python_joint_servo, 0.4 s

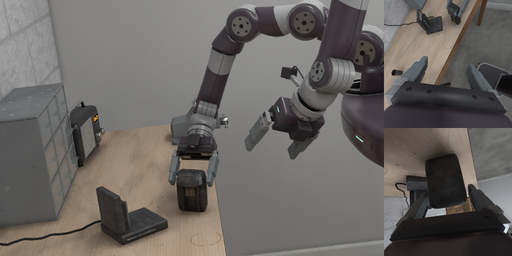R joints 22 59 18 79 -109 -55 28, 532 -190 89, 28 73 -63, -94 34 -2, 94. L joints 15 -9 31 139 99 37 -7, 349 129 265, 49 -48 -73, -87 -30 -38, 94. Torso joints 860. Camera 496 1381 699, 1 -96 -29, -99 2 -11
right.servo_j([0.379, 1.038, 0.313, 1.380, -1.894, -0.962, 0.481])
right.gripper.move(0.094)
left.servo_j([0.262, -0.163, 0.548, 2.432, 1.731, 0.638, -0.117])
left.gripper.move(0.094)
torso.move(0.860)

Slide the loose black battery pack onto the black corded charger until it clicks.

right.servo_j([0.378, 1.045, 0.314, 1.375, -1.888, -0.959, 0.477])
